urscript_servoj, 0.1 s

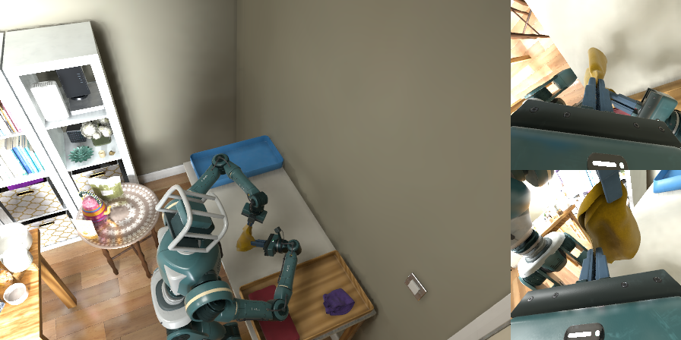R joints 57 12 -64 75 -55 89 -69, 349 81 930, -74 60 -31, 67 71 -22, 3. L joints 100 40 -88 117 -73 102 126, 356 152 996, -13 12 -98, 74 -65 -17, 3. Torso joints 357. Base. Camera -37 -758 2451, 27 62 -73, 93 -36 4
servoj([0.9865, 0.2079, -1.1140, 1.3159, -0.9530, 1.5616, -1.2073]) # right
rq_move(248) # right
servoj([1.7508, 0.7033, -1.5415, 2.0351, -1.2803, 1.7827, 2.2001]) # left
rq_move(247) # left
set_torso([0.357])
set_base([0.000, 0.000, 0.0000])

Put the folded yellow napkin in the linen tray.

servoj([0.9931, 0.2225, -1.1151, 1.3372, -0.9616, 1.5527, -1.1919]) # right
rq_move(255) # right
servoj([1.7510, 0.7035, -1.5418, 2.0347, -1.2792, 1.7819, 2.2083]) # left
rq_move(255) # left
